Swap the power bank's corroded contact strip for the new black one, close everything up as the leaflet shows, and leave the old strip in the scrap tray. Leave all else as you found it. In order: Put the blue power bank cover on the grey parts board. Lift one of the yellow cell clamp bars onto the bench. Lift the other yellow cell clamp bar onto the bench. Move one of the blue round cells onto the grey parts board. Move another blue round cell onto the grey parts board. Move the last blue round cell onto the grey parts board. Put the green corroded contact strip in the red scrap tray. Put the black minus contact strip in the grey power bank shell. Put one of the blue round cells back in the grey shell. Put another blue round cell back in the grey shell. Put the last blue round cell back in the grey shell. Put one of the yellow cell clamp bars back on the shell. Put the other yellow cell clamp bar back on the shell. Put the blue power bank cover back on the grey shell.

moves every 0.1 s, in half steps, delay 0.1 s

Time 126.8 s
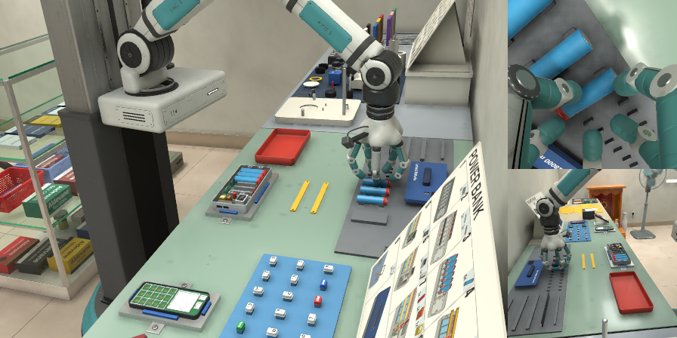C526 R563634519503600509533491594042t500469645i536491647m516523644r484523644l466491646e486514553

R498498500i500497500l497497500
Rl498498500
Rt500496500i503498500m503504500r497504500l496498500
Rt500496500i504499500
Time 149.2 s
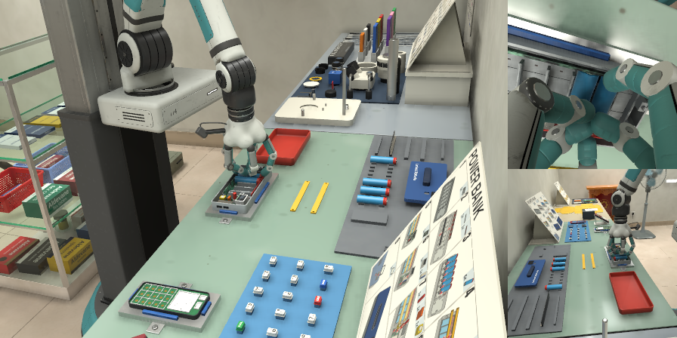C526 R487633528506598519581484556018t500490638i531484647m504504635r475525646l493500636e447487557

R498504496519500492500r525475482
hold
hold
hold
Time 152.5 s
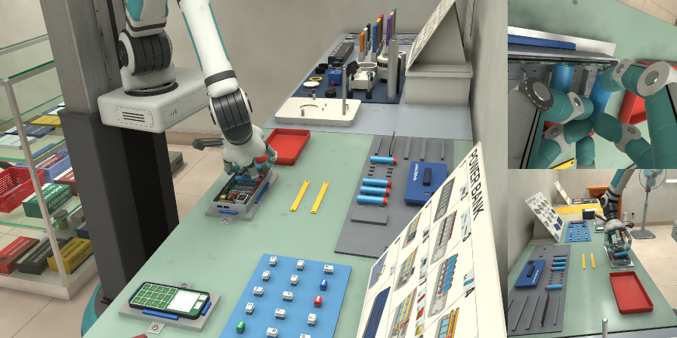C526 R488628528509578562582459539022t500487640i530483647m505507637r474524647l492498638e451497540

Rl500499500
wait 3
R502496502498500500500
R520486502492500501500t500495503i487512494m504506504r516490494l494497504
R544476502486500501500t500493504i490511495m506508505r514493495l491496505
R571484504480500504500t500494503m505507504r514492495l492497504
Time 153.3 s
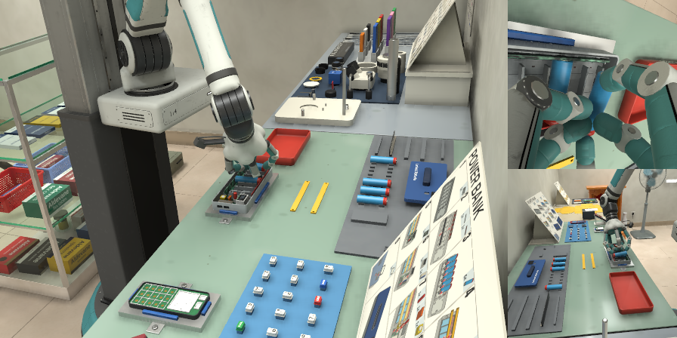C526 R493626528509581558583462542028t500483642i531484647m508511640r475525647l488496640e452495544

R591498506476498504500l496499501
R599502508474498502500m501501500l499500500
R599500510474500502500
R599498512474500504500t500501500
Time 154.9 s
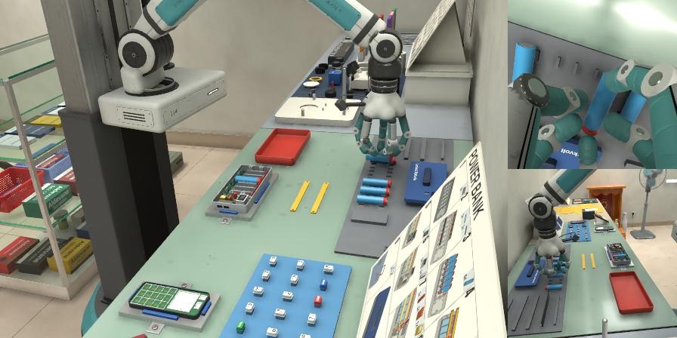C526 R568630536496600493582507557032t500481643i532485647m510514642r476526647l484495642e489511565

hold
hold
hold
hold
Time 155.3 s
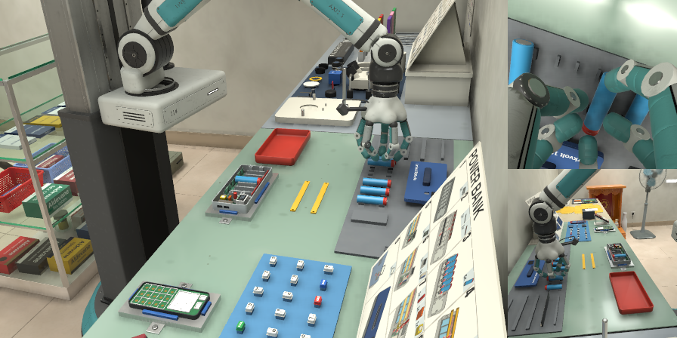C526 R568631536497600492582507556032t500481643i532485647m510514642r476526647l484495642e489511566

hold
R498498498
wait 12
R498504498
R498512498
R498512498
R498508498
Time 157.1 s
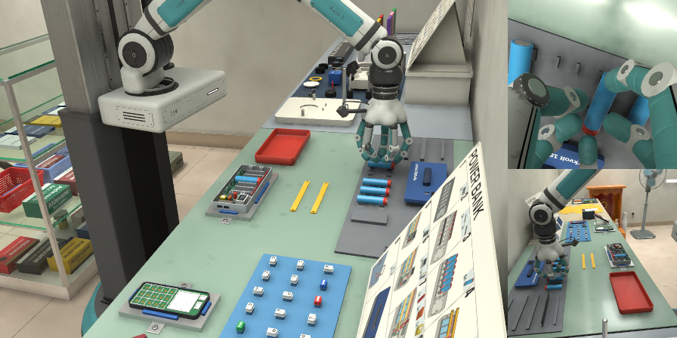C526 R568633535497600492582507556032t500481643i532485647m510514642r476526647l484495642e490513565

R498506498
R498504498t500499500r512490494
R498502498t500495501i491507496m503504502r509493496l495498502
Rt500487503i498504498m508511504r504500498l487496504
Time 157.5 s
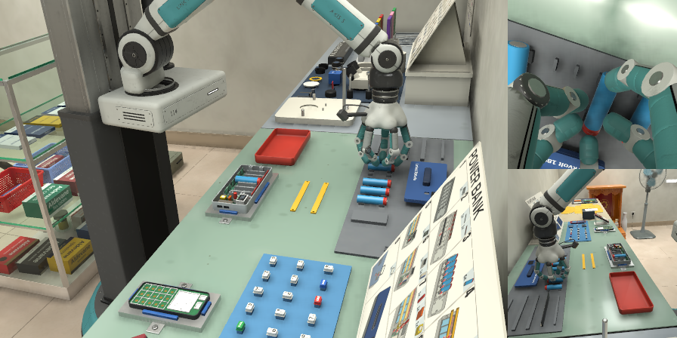C526 R569634535497600492582507556032t500480643i533485647m510514642r477526647l484495642e490513565

R496502498t500483503i503503499m511516504r501504499l481494504
Rt500486502m510513503r501505499l484495503
R498500498i503502500m506508502
Rr500503500
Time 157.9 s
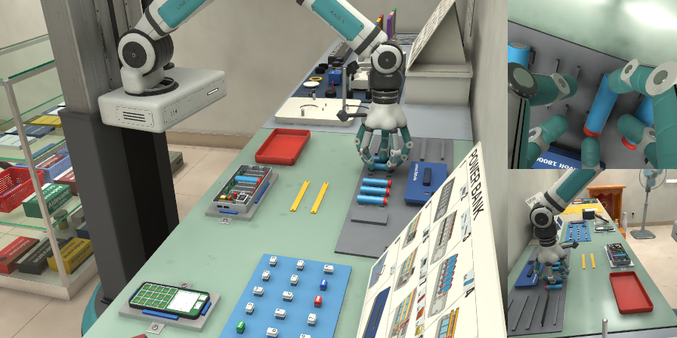C526 R568635535497600492582507556058t500463646i535488646m522529646r478530646l466489646e490513565

Ri502501501
Rt500498500i504501500m502503500r498502500l497499500
Rt500496500i506500500m503504500r497503500l496498500
Ri506499500
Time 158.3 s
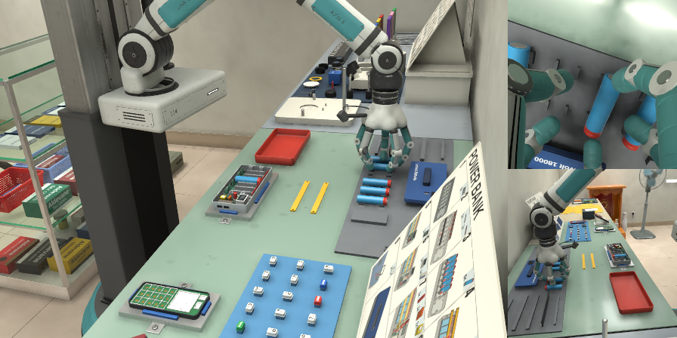C526 R568635535497600492582507556063t500460646i539489646m523531646r477533646l463488646e490514565

Ri502498500
Rm502504500
R498492500i498499500
R498488500i499500500m502504501
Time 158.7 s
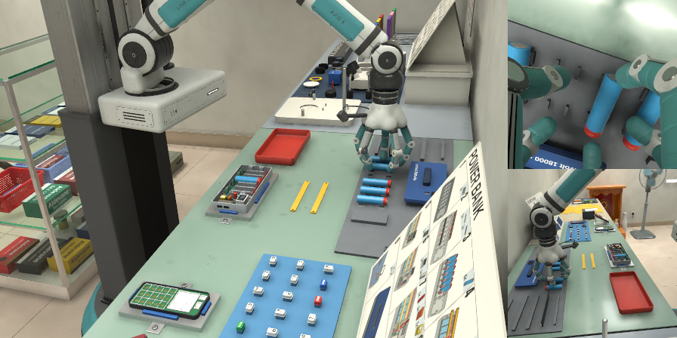C526 R569634535497600492582507556067t500458646i541487646m524533646r475534646l461487646e490513565

R498490500
Rm500500501
hold
R498498498
R498496498t500501500i499500500m499498499r501499500l501501500
R496486500t500500501r500500501l500501500
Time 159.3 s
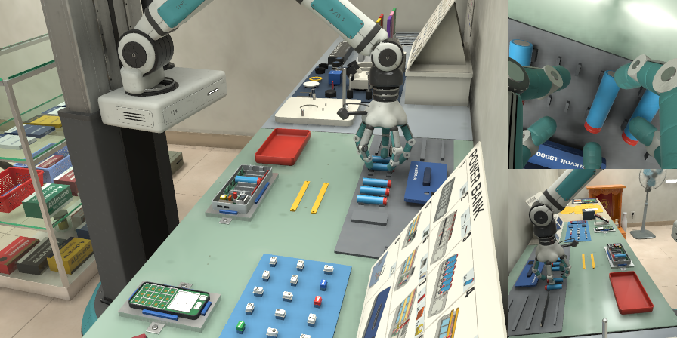C526 R569633535497600492582507556068t500458646i540487646m525534647r475534646l461487646e490513565

R492474501t500507499i491503498m494491497r506492498l509503498
R476464498502496500500t500501500i499500500m500499500r500499500l501500500
R455462496502490500500t500502499i498501500m499499500r501498499l501500500
R431474494504484498500t500499500m501502501r499501501l498499501
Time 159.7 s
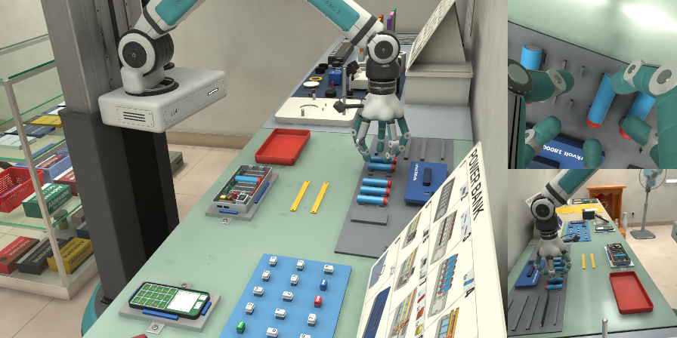C526 R562626534498600493579506561061t500461646i537488646m523531646r477531646l463488646e484507566

R409488492506480498500l499500501
R401498490506478499500
R401500490506478499500
R401498492506478499500
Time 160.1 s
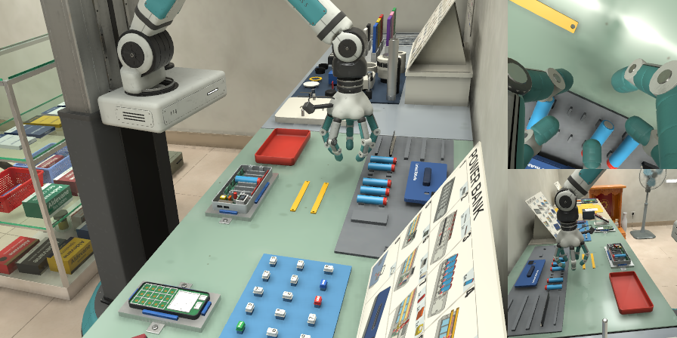C526 R543626533500600497569502572062t500461646i537488646m523532646r477531647l463488647e472496565

R399494494506478499500
R397494497506478499500
R397496497504478498500
R397500495506478498500
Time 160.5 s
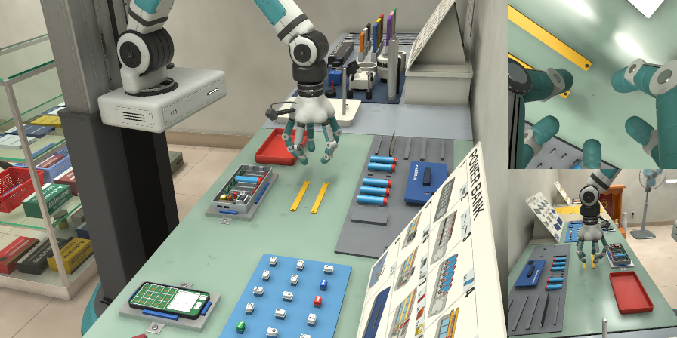C526 R518625532503600501554497584062t500461646i537488646m523532646r477531647l463488647e458488566

R397502493506478499500
R401500488504480500500
R407498488504480500500
R419500491504482500500
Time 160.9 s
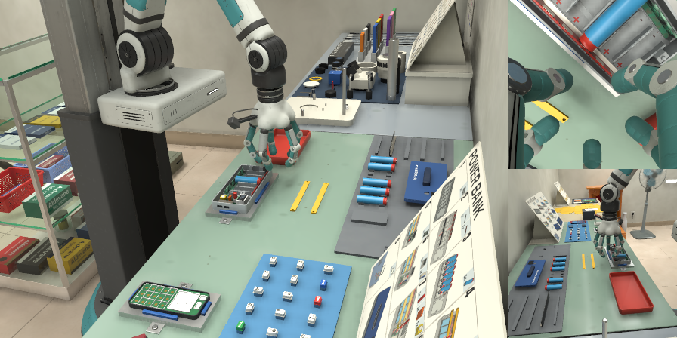C526 R497625529503600506540493591062t500461646i537488646m523532646r477531647l463488647e447484567

R431504496504486500500
R450510498504488502500
R468514499502490502500
R486510499
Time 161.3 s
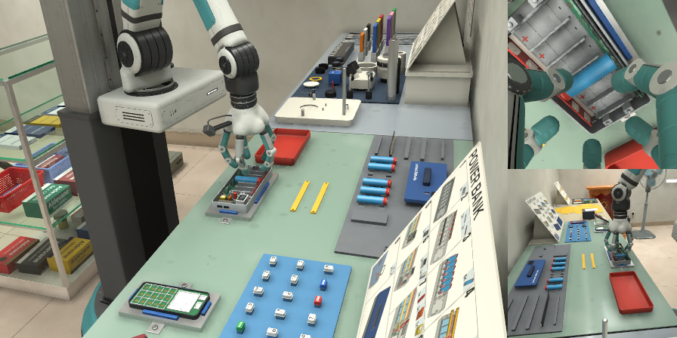C526 R487628529503600508532491594062t500461646i537488646m523532646r477531647l463488647e443483566

hold
R498500500
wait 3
R500498500
hold
R500500500
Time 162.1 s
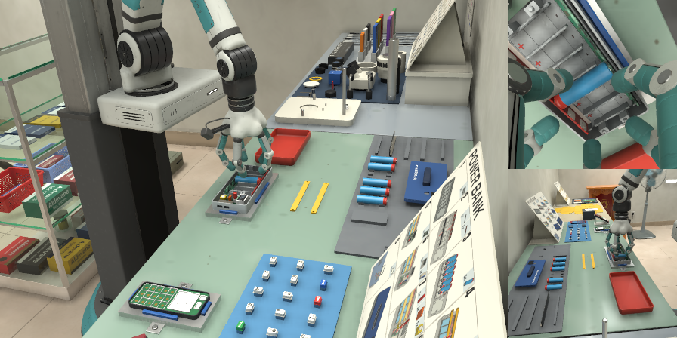C526 R487628529502600508532492594062t500461646i537488646m523532646r477531647l463488647e443483566

hold
hold
hold
R498506500
R496516502
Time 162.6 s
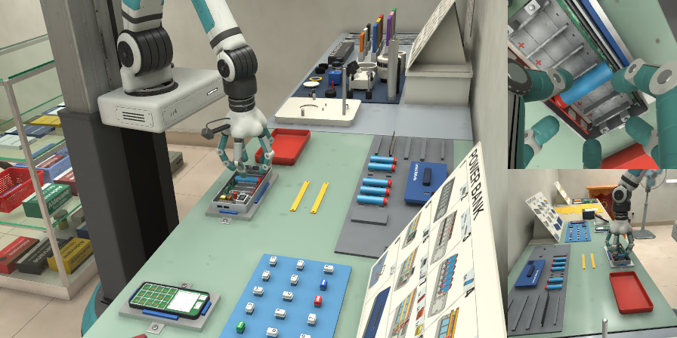C526 R487628529502600508532492594062t500461646i537488646m523532646r477531647l463488647e444484565

R498516502
R498512500
R498508500
R498506502
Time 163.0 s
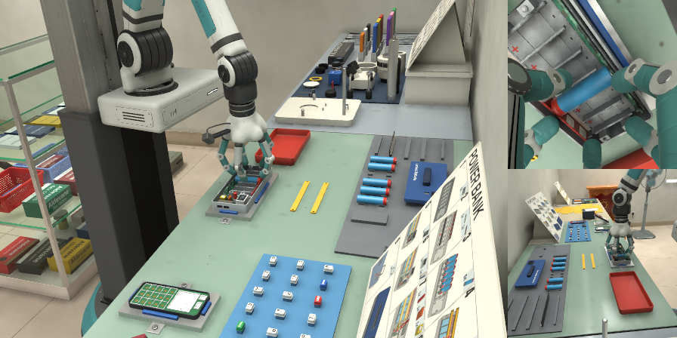C526 R487632529502600508532492594062t500461646i537488646m523532646r477531647l463488647e446485563

R498504502
R498504500i500500501m500499501r501499500l502501500
R498504498t500504501i497501501m498496501r503496500l505502500
Rt500508500i494502500m496494500r505493500l508502500
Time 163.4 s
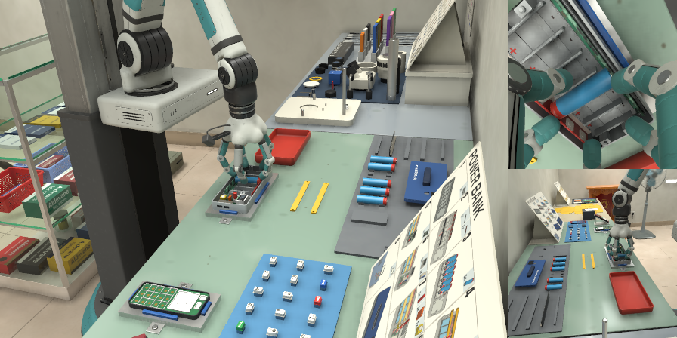C526 R487632529503600508532492594061t500461646i535489646m523531647r477531647l464489646e446485563

R498502498t500510500i491503500m494492499r507491500l510503500
Rt500506500i499500500m498498500r503496500l501500500
Rt500503498i490502496m495494497r504495497l509502496
R498506502t500509495i479505491m490486492r509488492l520505491
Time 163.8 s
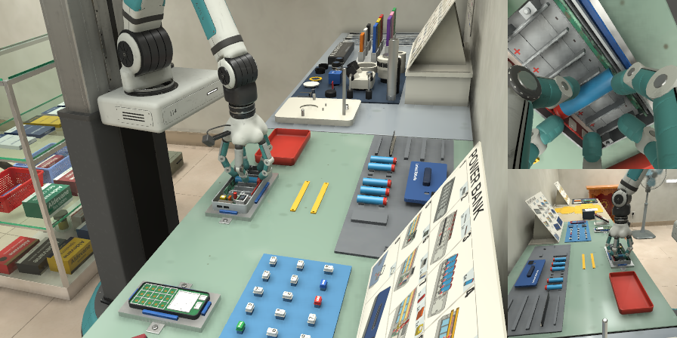C526 R487632529503600508532492594043t500471646i535490647m518525646r483523646l466490647e446485563

Rt500516491i469508484m484478485r515480485l531508484
Rt500516491i467509482m486480486r513482486l533509482
Rt500509495m492489492r508489492
Rt500502499m497498499r503498499
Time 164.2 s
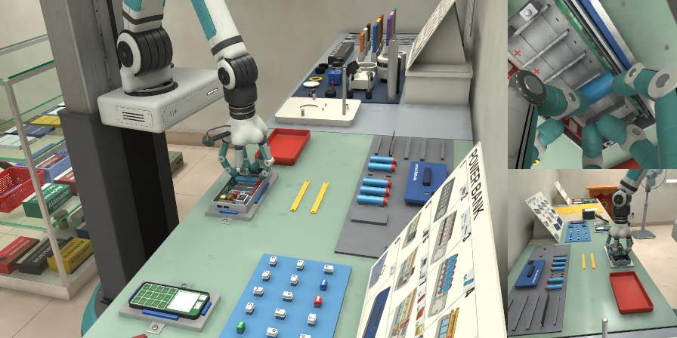C526 R487633528503600508532492594004t500486637i535492647m506505634r494505634l466492646e446485563

Rl533507483
R499502506t500499501
R499502506500500500500t500497502i469506485m499503501r501502501l530506485
R499504508486500505500
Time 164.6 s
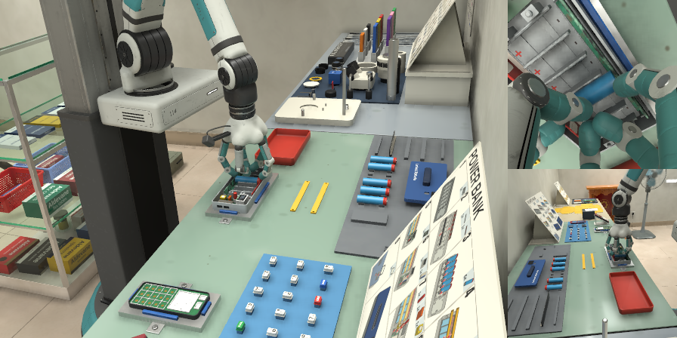C526 R487633528502600507532493594004t500486638i535493646m506505635r493505635l466492646e446485563

R499504510475500510500t500499500i467507483m497500499r503500499l532506483
R499504512471500511500t500502499i467506483m497498498r503498498l533506483
R499504510469500511500
R501504508469500513500m497498498
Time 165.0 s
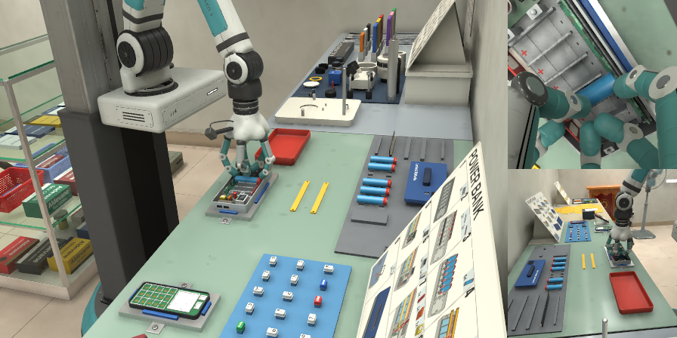C526 R487633529495599485532516593004t500486638i535494646m506505635r494505636l465494646e447484569

R501504508469500513500r503499498
R501504506477500508500
Rt500499500i467505483
R498502500
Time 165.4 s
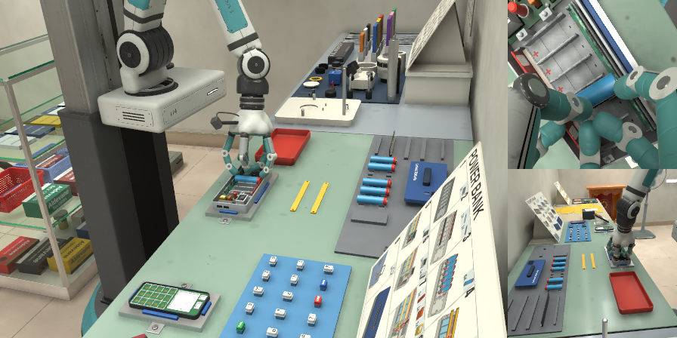C526 R488633530489595469531532590003t500486638i535494646m506505635r494505635l466494646e451485571

Rm497500499
Rr503500499
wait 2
R498502504486500505500
R499504506471500511500
